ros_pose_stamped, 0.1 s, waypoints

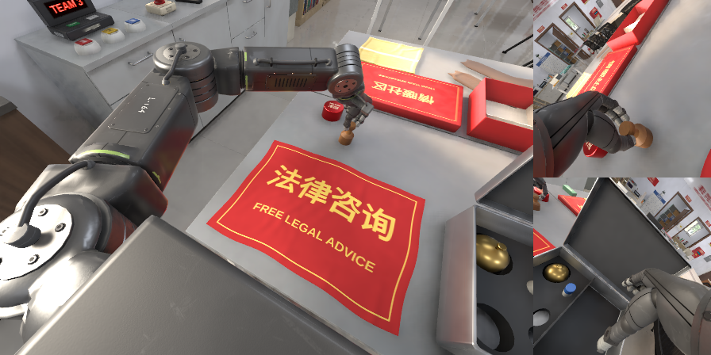R 346 -451 1031, 0 0 -100, 100 0 0, 81, tips 13 -10 103, 18 89 104, 3 89 105, -11 90 102, -24 88 86. L 627 58 846, 1 0 -100, -91 42 0, 22, tips 13 -21 105, 20 -56 105, 5 -56 106, -8 -34 55, -18 -33 50. Base. Head 30 55. Camera 115 35 1240, 49 29 -82, 50 -87 0
right_pose: {position: {x: 0.3463, y: -0.4507, z: 1.0312}, orientation: {x: -0.706, y: -0.708, z: 0.000, w: 0.001}}
right_gripper: {position: 0.0806}
right_thumb: {thumb_x: 0.0125, thumb_y: -0.0103, thumb_z: 0.1033}
right_index: {index_x: 0.0178, index_y: 0.0890, index_z: 0.1043}
right_middle: {middle_x: 0.0033, middle_y: 0.0895, middle_z: 0.1053}
right_ring: {ring_x: -0.0106, ring_y: 0.0899, ring_z: 0.1022}
right_little: {little_x: -0.0237, little_y: 0.0878, little_z: 0.0858}
left_pose: {position: {x: 0.6272, y: 0.0585, z: 0.8458}, orientation: {x: -0.539, y: 0.842, z: 0.000, w: 0.003}}
left_gripper: {position: 0.0223}
left_thumb: {thumb_x: 0.0129, thumb_y: -0.0208, thumb_z: 0.1050}
left_index: {index_x: 0.0203, index_y: -0.0555, index_z: 0.1055}
left_middle: {middle_x: 0.0052, middle_y: -0.0559, middle_z: 0.1059}
left_ring: {ring_x: -0.0085, ring_y: -0.0338, ring_z: 0.0552}
left_little: {little_x: -0.0183, little_y: -0.0329, little_z: 0.0502}
base: {forward: 0.0000, left: 0.0000, turn_left: 0.000}
head: {pan: 0.525, tilt: 0.961}

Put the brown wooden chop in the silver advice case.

right_pose: {position: {x: 0.3467, y: -0.4507, z: 1.0310}, orientation: {x: -0.706, y: -0.708, z: 0.000, w: 0.001}}
left_pose: {position: {x: 0.6269, y: 0.0585, z: 0.8458}, orientation: {x: -0.539, y: 0.842, z: 0.001, w: 0.003}}
left_gripper: {position: 0.0077}
left_thumb: {thumb_x: 0.0129, thumb_y: -0.0268, thumb_z: 0.1040}
left_index: {index_x: 0.0193, index_y: -0.0545, index_z: 0.1055}
left_middle: {middle_x: 0.0052, middle_y: -0.0519, middle_z: 0.1049}
left_little: {little_x: -0.0181, little_y: -0.0329, little_z: 0.0503}
base: {forward: 0.0000, left: 0.0001, turn_left: 0.000}
head: {pan: 0.507, tilt: 0.961}
